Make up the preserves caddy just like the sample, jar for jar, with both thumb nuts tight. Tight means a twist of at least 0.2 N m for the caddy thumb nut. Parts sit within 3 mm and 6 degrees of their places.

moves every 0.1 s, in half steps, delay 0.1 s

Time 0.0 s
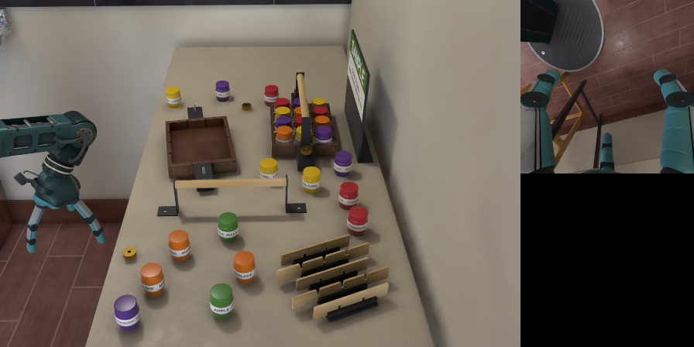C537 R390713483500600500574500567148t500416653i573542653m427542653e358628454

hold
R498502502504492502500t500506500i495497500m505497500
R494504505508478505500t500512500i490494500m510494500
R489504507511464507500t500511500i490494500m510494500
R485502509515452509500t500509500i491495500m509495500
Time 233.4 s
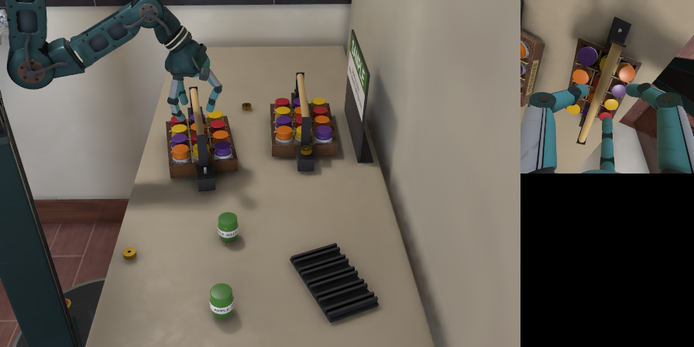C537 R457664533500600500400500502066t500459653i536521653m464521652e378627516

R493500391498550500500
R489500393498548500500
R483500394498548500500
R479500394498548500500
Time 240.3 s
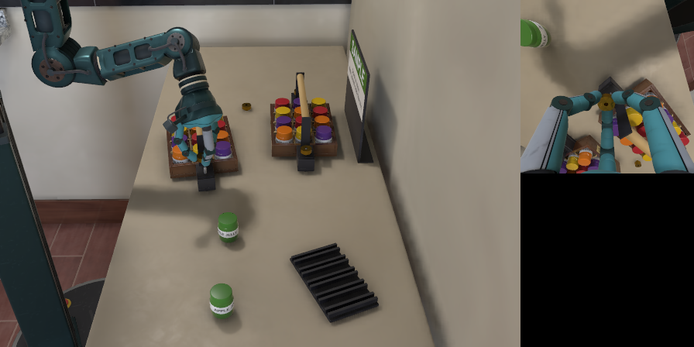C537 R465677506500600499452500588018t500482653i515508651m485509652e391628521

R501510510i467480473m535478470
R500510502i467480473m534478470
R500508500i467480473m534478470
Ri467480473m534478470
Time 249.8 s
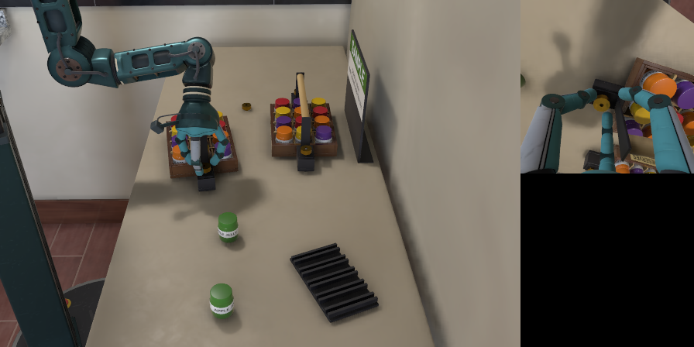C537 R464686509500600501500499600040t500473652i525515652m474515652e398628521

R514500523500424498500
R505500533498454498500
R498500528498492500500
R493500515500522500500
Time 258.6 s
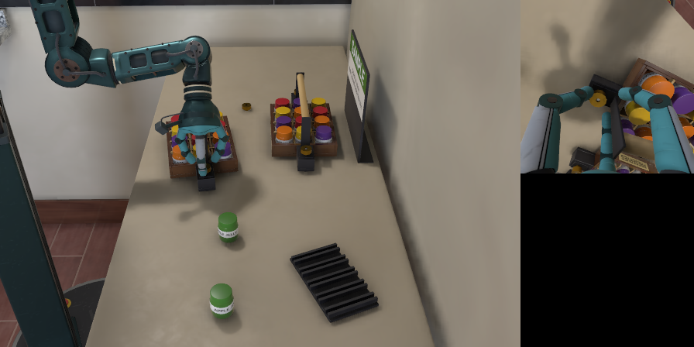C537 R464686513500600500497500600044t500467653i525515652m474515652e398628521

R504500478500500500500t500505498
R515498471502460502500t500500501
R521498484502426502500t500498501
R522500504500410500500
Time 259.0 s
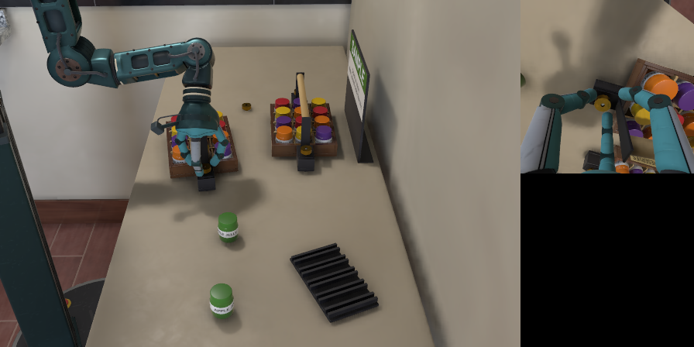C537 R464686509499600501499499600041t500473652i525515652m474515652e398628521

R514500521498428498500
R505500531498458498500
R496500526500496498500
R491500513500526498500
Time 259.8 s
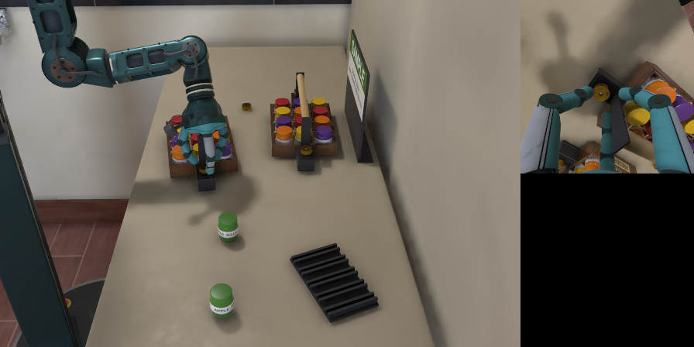C537 R466686513500600501476499597044t500467653i525515652m474515652e396628521

R482500502500552502500t500506498
R491500493500538500500t500507498
R506502478500502500500
R515502469500466502500t500500501
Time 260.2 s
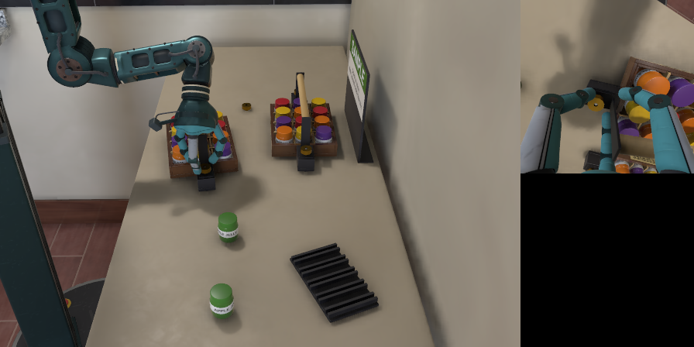C537 R462686512500600501511499599041t500472652i525515652m474515652e399628521

R516502479500454502500t500498501
R510500495500460500500
R504500504500476498500
Rt500499500
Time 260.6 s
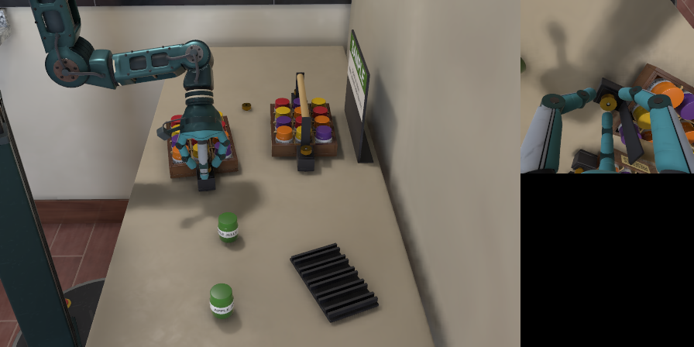C537 R465687508499600501485499599041t500472653i525515652m474515652e397628521

hold
hold
R508500503498472500500
R511500509498446500500
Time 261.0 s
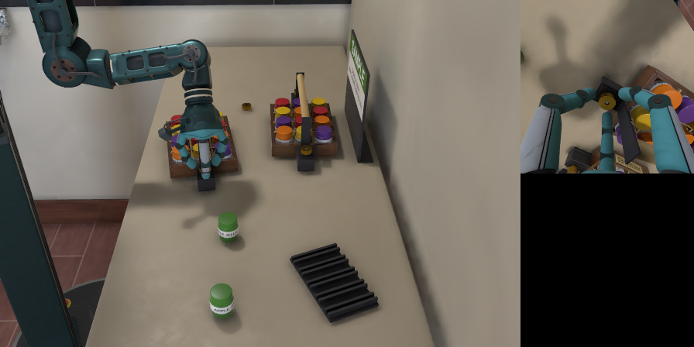C537 R465687509500600501481499598042t500471653i525515652m474515652e396628521

R508500521500448500500
R504498528500468500500
R498498524500498498500
R491500511500526498500
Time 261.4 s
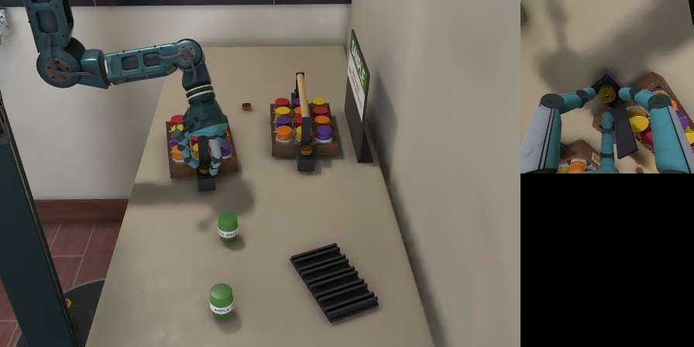C537 R467687513499600500451500587042t500471653i525515652m474515652e393628521

R488500499500544500500
R485502491500554502500
R480502496500558502500t500504499
R478500504500558502500t500505499
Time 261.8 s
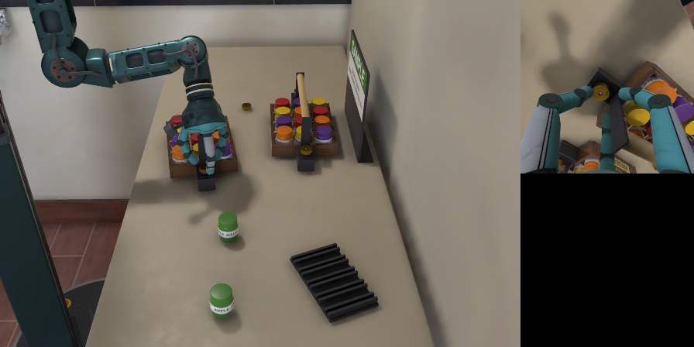C537 R466686513501600500475500597045t500467653i525515652m474515652e396628521

R482500502502552502500t500507498
R490500495502538500500t500508498
R506502480500502500500t500507498
R519502471500462502500t500502499
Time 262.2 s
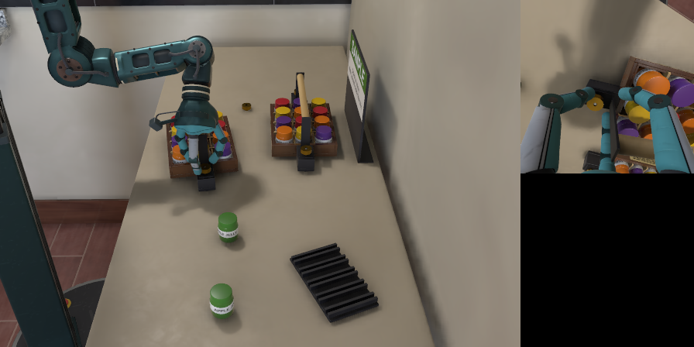C537 R462686513500600500511500599042t500471652i525515652m474515652e399628521

R521502484500426502500t500499500
R520500504500410500500t500497501
R512498521500426498500
R504498528500458498500
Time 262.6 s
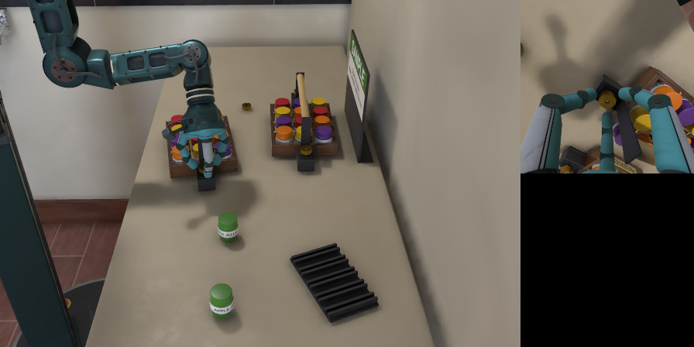C537 R467687510499600500467499594041t500472652i525515652m474515652e396628521

R496498524500496498500
R493500513500526498500
R492500499500544500500
R487500491500552502500
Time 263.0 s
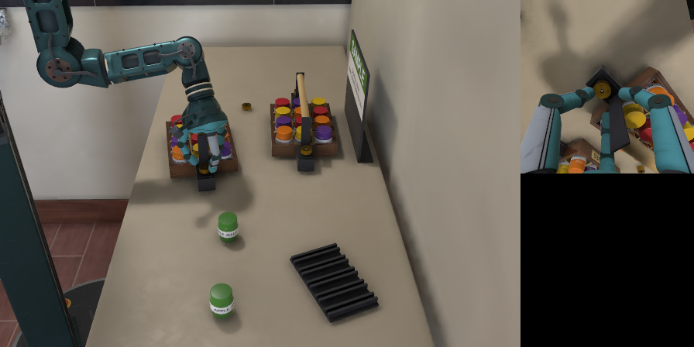C537 R467686514500600500458500591043t500469653i525515652m474515652e394628521

R480500494500558502500t500503499
R476500504500558502500t500505499
R480500502500552502500t500507498
R489502493500538500500t500509498
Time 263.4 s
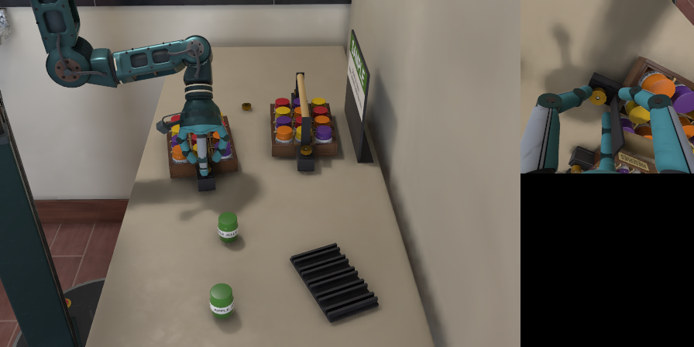C537 R464686513500600500496500600046t500465654i525515652m474515652e398628521

R504502480500502500500
R516502473500462502500
R523500484500426502500t500499500
R522500502500410500500t500497501
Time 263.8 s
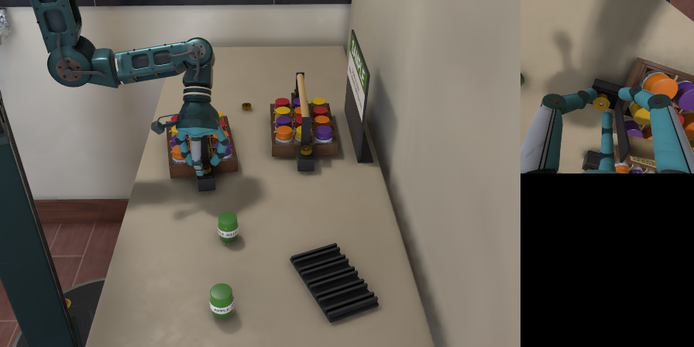C537 R464687510500600500499500600040t500474652i525515652m474515652e398628521

R512500519500426498500
R502500528500458498500
R496498526500496498500
R491498513500526500500
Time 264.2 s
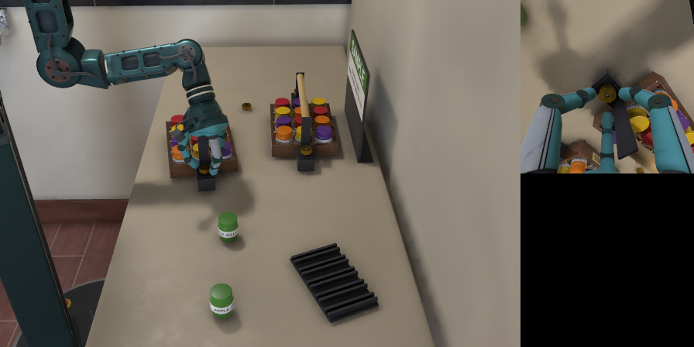C537 R467687512500600500451500587042t500471653i525515652m474515652e393628521

R490500499500544500500
R487502491500554500500t500502499
R480502496500558502500t500504499
R476500504502558502500t500505498
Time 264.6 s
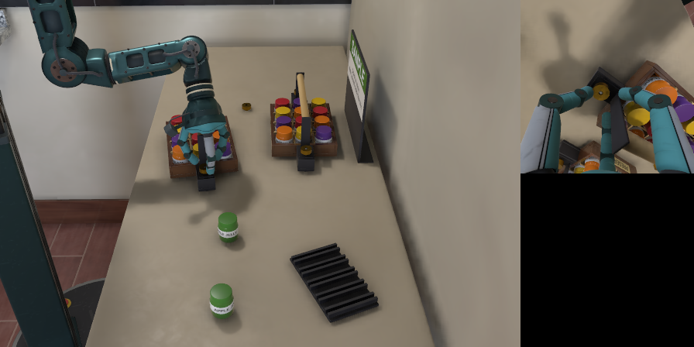C537 R466686513501600500476501597044t500467654i525515652m474515652e396628521

R480500502502550502500t500507498
R489500493500538502500t500508497
R504500480500502502500t500507498
R517502471500462500500t500502500
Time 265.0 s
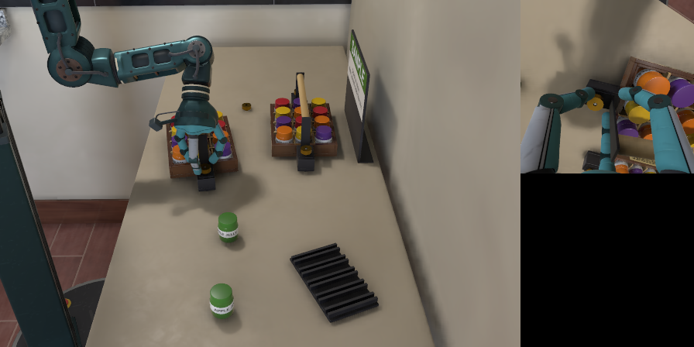C537 R462686512500600500511500599042t500471652i525515652m474515652e399628521

R521502484500426500500t500498501
R520500504500410500500
R512498521500428500500
R503498530500458498500
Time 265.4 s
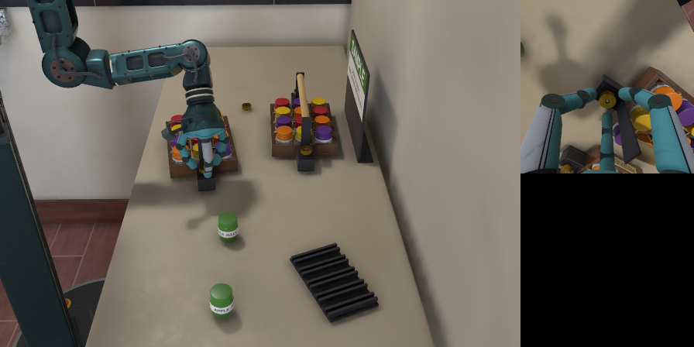C537 R467687510499600500467499594041t500472652i525515652m474515652e395628521

R496500526500494498500
R491500513500524500500
R488502499500544500500
R483502490500554500500
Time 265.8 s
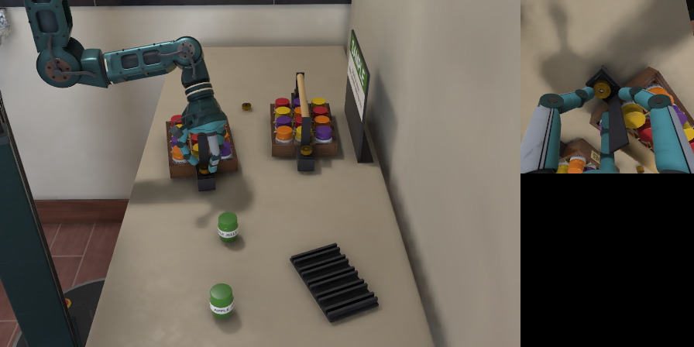C537 R467686514500600500457500591044t500468653i525515652m474515652e394628521

R476502494500558502500t500504499
R476502504500558502500t500506499
R482502502500552502500t500507498
R493500493502540502500t500508498
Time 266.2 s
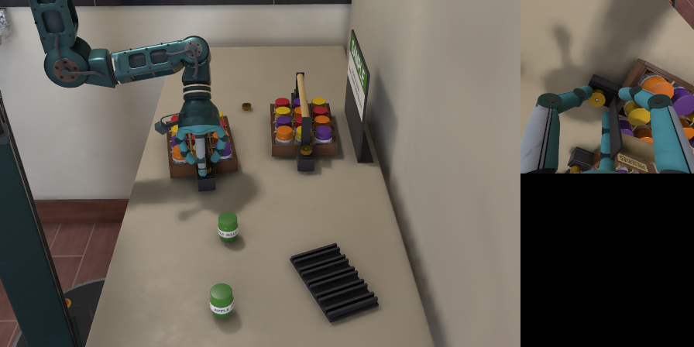C537 R463687513500600500496501600045t500466653i525515652m474515652e397628521

R508500479502502500500t500506499
R519500469500462500500t500501500
R522500482500426500500t500498501
R520500504500410500500t500497501
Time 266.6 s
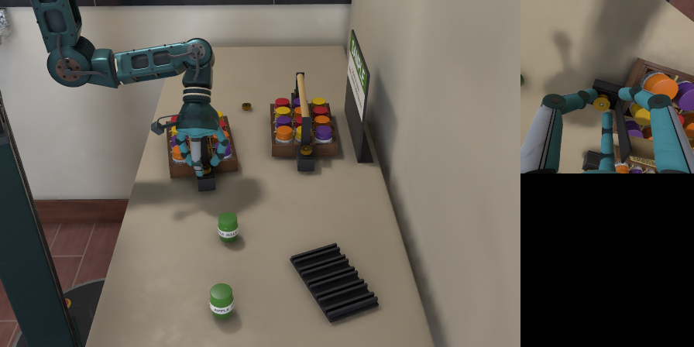C537 R464687510500600500499500600040t500474652i525515652m474515652e398628521

R512500523498428500500
R505498531498458498500
R498498526500494498500
R493500513500526500500
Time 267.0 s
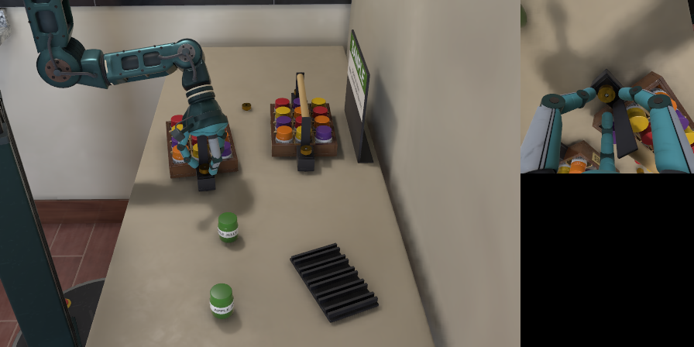C537 R467686513500600500451500587042t500471653i525515652m474515652e393628521

R490500499500546500500
R485502489500554500500t500502499
R478502494502558502500
R478502504502556502500t500505498
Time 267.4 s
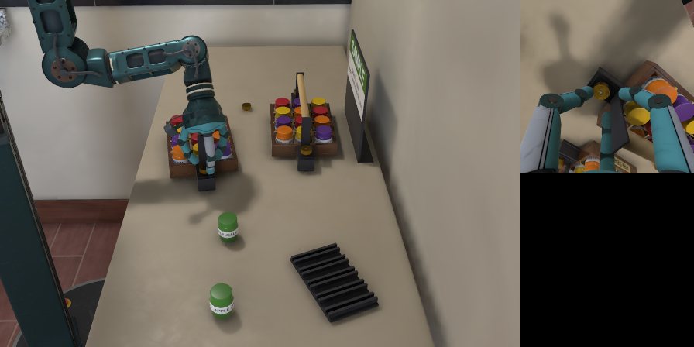C537 R466686513501600499476501597044t500467654i525515652m474515652e396628521

R482502502500550502500t500507498
R491502493500538502500t500508498
R504500478500502500500t500507498
R517500469500466500500t500503499
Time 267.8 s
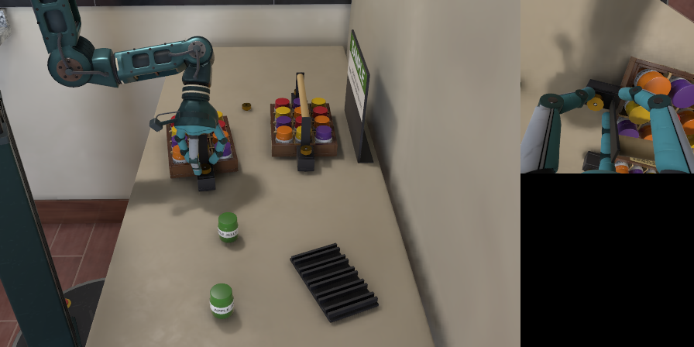C537 R463687512500600500511500599042t500471652i525515652m474515652e399628521

R516500479500454500500t500499500
R508500495500460500500t500497501
R504500502500476500500
hold
